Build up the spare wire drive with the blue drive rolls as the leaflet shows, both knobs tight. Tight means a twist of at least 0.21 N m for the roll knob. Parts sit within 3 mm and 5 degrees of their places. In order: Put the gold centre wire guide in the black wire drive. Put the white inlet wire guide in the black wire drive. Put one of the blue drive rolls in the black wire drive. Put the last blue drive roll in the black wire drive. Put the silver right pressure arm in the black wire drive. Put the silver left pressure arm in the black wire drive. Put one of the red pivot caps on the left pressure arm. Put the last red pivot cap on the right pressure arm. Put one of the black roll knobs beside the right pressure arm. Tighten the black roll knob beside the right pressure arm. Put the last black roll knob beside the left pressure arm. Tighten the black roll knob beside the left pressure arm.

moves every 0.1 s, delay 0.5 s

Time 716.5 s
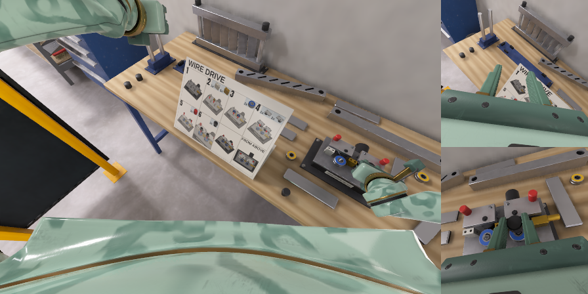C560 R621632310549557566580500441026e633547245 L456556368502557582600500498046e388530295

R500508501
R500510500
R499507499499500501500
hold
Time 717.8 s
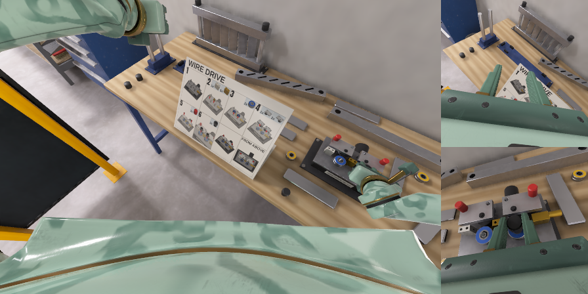C560 R621636309549557566580500441036e633550247 L456556368502557582600500498046e388530295

R500503499486500511500
R499502498486500511500
R499501499485500511500
R500501499485500511500
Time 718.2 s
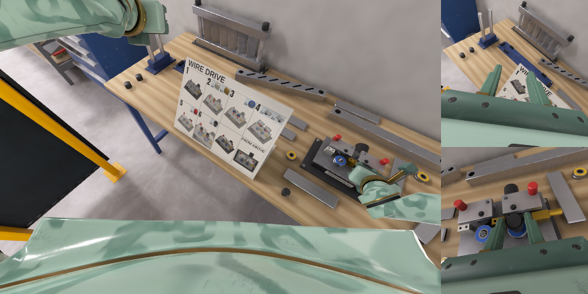C560 R621636309548560565580500441035e633548246 L456556368502557582600500498046e388530295

R499501499485500511500
R499501498485500511500
R499501498486500511500
R499500498486500511500
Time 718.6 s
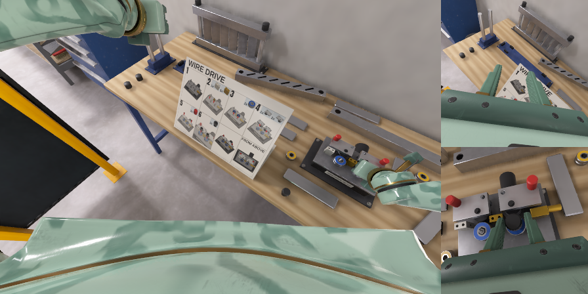C560 R621637309537578550580500441035e634543243 L456556368502557582600500498046e388530295

R498500498485500511500
R498500498485500511500
R498499498485500511500
R498499498486500510500
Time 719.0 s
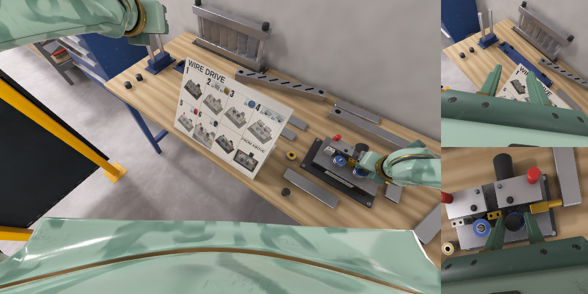C560 R620638308523592531580500441035e635540244 L456556368502557582600500498046e388530295

R498499498491500506500
R499499499
hold
hold
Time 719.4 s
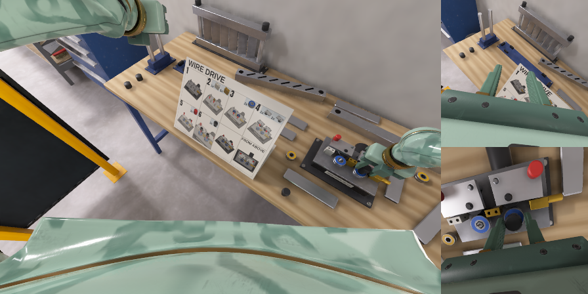C560 R620638308508599510581500441035e634540248 L456556368502557582600500498046e388530295

R500500500500487500500
R500500500500473500500
R500500499500468500500
R500499499500470500500e500497502
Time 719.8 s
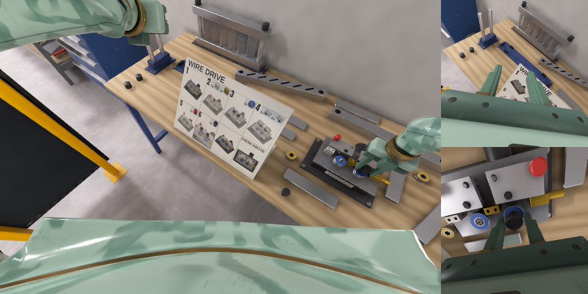C560 R619638307500600499581499441035e633541250 L456556368502557582600500498046e388530295

R500499499500482500500
hold
R500500499500499500500
R500500500500500500465
